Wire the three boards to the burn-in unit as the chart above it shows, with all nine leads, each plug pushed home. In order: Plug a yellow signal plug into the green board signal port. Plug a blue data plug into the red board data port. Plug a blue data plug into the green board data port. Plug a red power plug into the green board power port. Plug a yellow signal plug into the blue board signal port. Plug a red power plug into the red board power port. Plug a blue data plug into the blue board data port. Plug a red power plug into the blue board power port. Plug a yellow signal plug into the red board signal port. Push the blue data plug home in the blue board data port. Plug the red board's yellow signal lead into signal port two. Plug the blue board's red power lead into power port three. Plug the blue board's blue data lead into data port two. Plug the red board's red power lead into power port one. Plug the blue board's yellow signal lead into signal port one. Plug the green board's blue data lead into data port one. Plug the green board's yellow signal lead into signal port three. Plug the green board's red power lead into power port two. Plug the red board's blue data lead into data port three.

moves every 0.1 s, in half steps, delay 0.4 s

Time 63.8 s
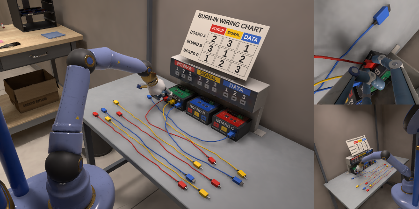C532 R511665535539584538562445557034t500529603i520511647m480512647e437583454

R450454448499530502500
R466464437499536502500
R490476428498538499500
R513488419498538499500
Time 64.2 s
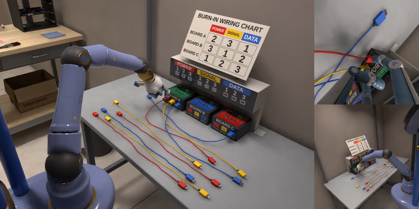C532 R507659531541584537564445554034t500529603i520511647m480512647e432579449

R528494414497538501500e476498490
R537498414497538501500
R539500414498538499500
R538498412498538499500
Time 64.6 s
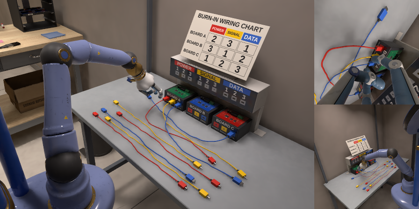C532 R500652517548584527575446538034t500529603i520511647m480512647e420574442

R538498412497538501500
R540500413499538502500
R540500413500538500500
R541498411498538499500
